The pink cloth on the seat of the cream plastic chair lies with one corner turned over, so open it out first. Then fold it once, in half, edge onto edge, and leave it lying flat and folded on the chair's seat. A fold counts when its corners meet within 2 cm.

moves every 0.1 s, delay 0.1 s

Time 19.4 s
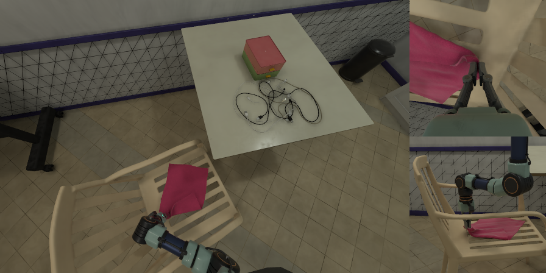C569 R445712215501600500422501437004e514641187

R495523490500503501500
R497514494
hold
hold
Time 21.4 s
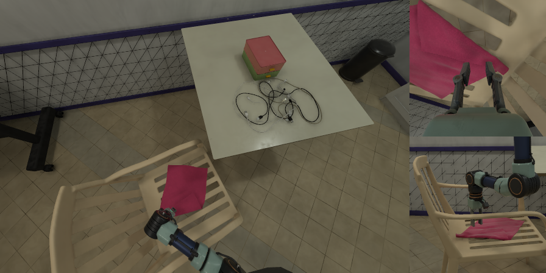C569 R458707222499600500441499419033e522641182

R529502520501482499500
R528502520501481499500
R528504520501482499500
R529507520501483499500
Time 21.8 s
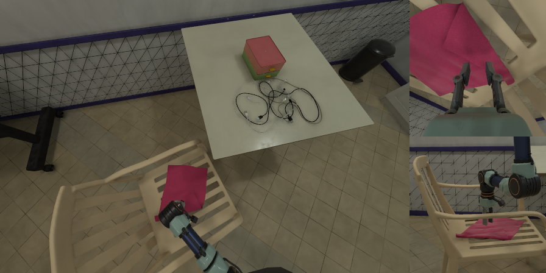C569 R470707230500600500465499406033e523640176

R530512521500484499500
R530515521500486499500
R519510513501492500500
R507504505
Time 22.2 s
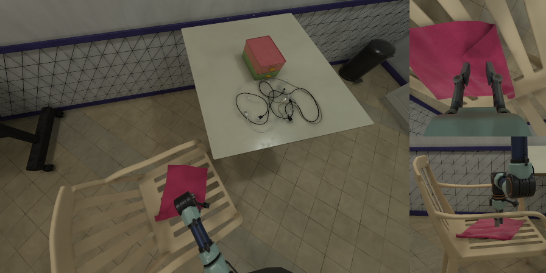C569 R482712238499600499485499401033e520640174

R501501500
R500500500501500499500
R500500501501501499488
R499503504500507500500
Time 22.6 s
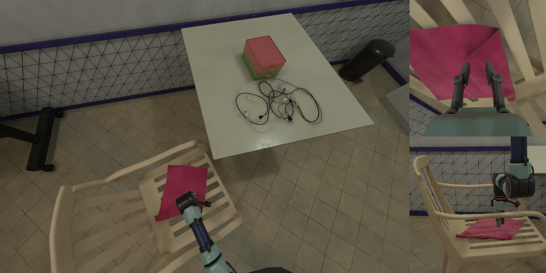C569 R483713239500600500486500401033e520640173

R497506507500514500500
R497507508500517500500
R497507507500516500500
R498509506500514500500
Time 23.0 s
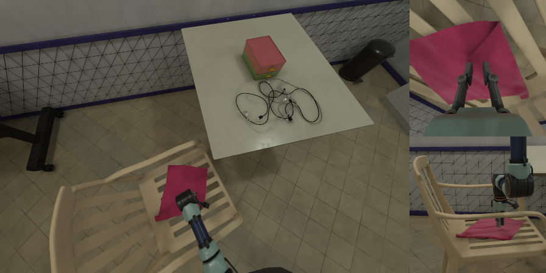C569 R482715241500600500467500405021e518640175

R498512505500511500500
R499514503500506500500
R499514501
R500509500
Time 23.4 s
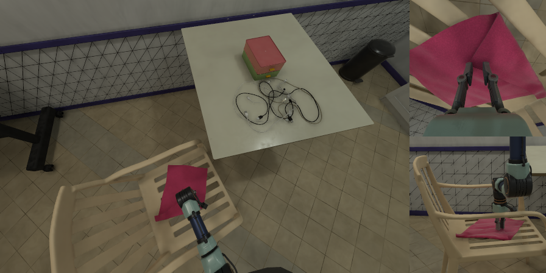C569 R481720243500600500455500411021e516641178

hold
hold
R500500500500500500490
R500500500500500500490
R500500500500500500490
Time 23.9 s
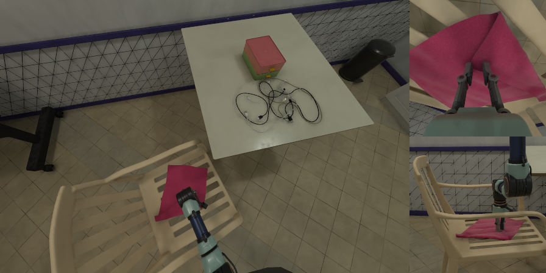C569 R481722243500600500455500411020e516641179

R500500500500500500494
R500500500500500500494
R500500500500500500494
hold
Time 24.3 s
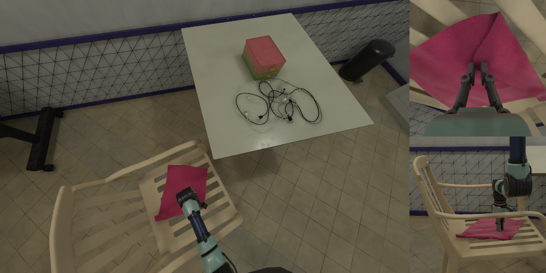C569 R481722243500600500455500411010e516641179

hold
hold
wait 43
R499493498
R498486497
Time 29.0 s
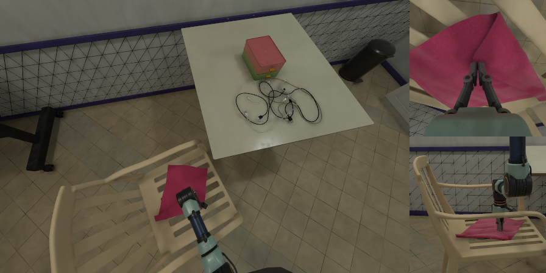C569 R481722243500600500455500411003e516641179

R498483496
R498484496
R499490498
hold
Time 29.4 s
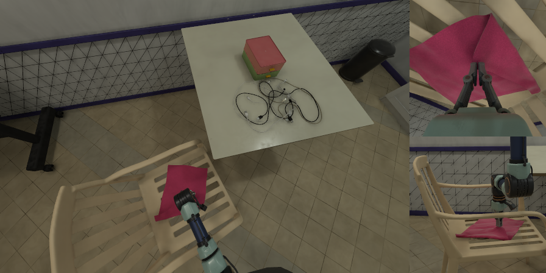C569 R480715241500600500455500410003e518641177

hold
hold
R502495495499493500500
R504491490497486500500
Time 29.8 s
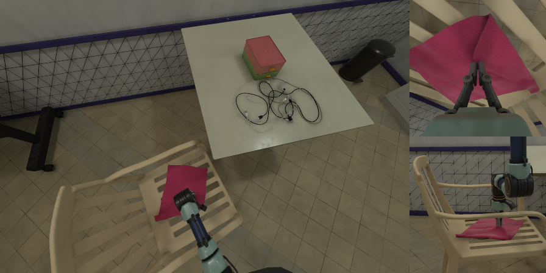C569 R480714241500600500456500410003e518641177

R506490487496483500500
R505489488496482500500
R505486485496482500500
R505484482496482500500
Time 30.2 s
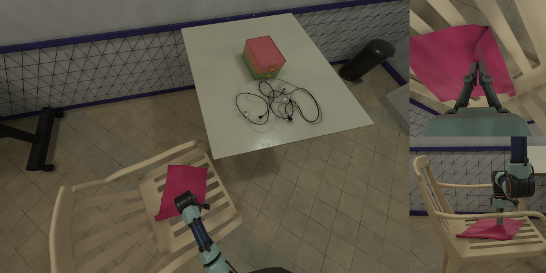C569 R482710237500600495477496403003e519640174

R505484479496482500500
R505487479496483500500
R505490478496482500500
R505493477496482500500
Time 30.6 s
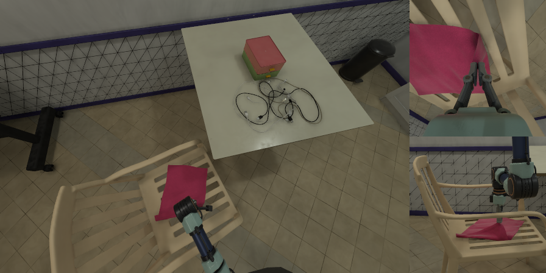C569 R484703227502599490506490401002e523639169

R505497476496482500500
R505500477496482500500
R505504478496483500500
R505507478496483500500
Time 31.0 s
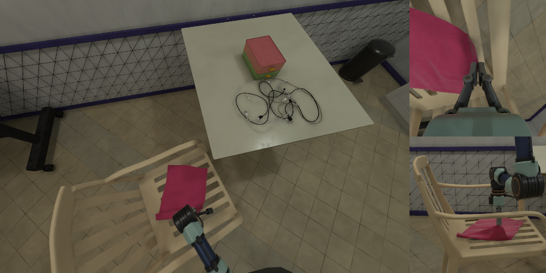C569 R487702217506599486532485407002e528637165

R506510478496482500500
R505512479496482500500
R504515481496483500500
R504518483496483500500
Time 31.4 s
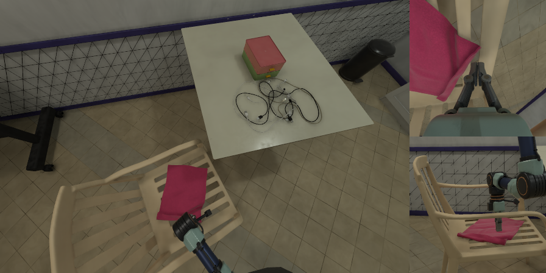C569 R489706208510598483555480419001e533635163

R504519485496483500500
R502513491497489500500
R501504497
hold
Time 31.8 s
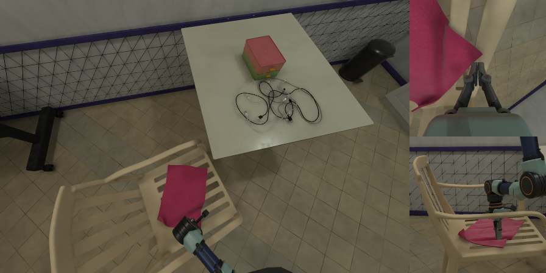C569 R490713203514597480570476433001e536635166

R500500500500500500500
hold
R499500500500500500532
R490498502502505501500
